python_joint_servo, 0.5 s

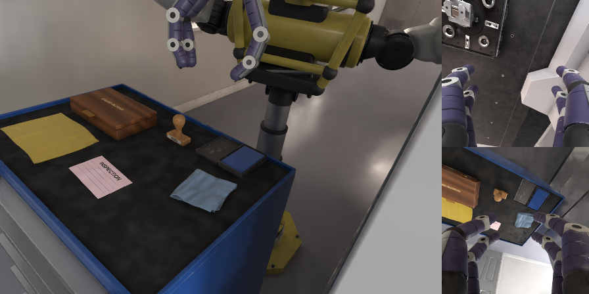R joints 119 19 -86 92 103 -97 -25, 677 -44 226, 27 0 -96, -16 99 -5, 90, tips 30 -58 235, 29 58 234, -29 58 235, -29 -57 234. L joints 2 114 2 87 -66 95 -91, 517 867 134, 0 0 -100, 0 -100 0, 202, tips 29 117 235, 29 -117 234, -29 -117 234, -29 117 234. Torso joints 549. Camera 1250 206 417, -79 -29 -54, -40 91 10
right.servo_j([2.069, 0.325, -1.507, 1.611, 1.791, -1.700, -0.430])
right.gripper.move(0.090)
right.move_thumb(0.030, -0.058, 0.235)
right.move_index(0.029, 0.058, 0.234)
right.move_middle(-0.029, 0.058, 0.235)
right.move_ring(-0.029, -0.057, 0.234)
left.servo_j([0.034, 1.984, 0.043, 1.525, -1.160, 1.660, -1.596])
left.gripper.move(0.202)
left.move_thumb(0.029, 0.117, 0.235)
left.move_index(0.029, -0.117, 0.234)
left.move_middle(-0.029, -0.117, 0.234)
left.move_ring(-0.029, 0.117, 0.234)
torso.move(0.549)

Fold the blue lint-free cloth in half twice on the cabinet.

finish()
